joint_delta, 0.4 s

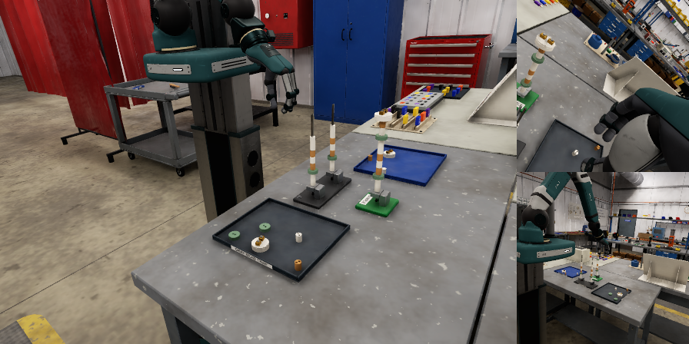R joints -76 24 131 -12 0, 156 461 292, 0 1 -100, 24 97 1, 34, tips 15 22 124, 22 71 125, 4 72 125. Torso joints 827. Base. Camera 772 908 473, -69 -59 -42, -62 78 -8

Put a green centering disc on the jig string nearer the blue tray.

R598505487510494501t500499500i500501500m500501500 B500500500
